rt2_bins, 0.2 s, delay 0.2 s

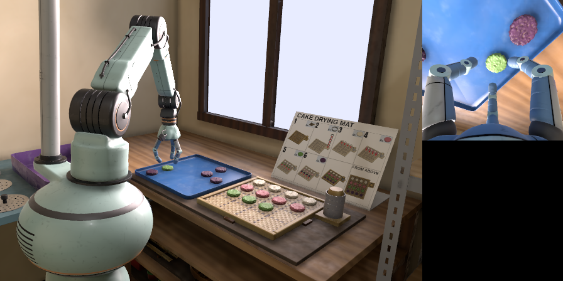R 441 314 866, -1 0 -100, -9 100 0, 60, tips 0 -38 146, 33 19 147, -33 19 147. Base. Camera -440 -858 1349, 67 70 -26, 73 -69 2

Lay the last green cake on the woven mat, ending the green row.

0 128 128 128 127 128 128 146 128 128 128 128 128 128 128 128 128 128 128 128
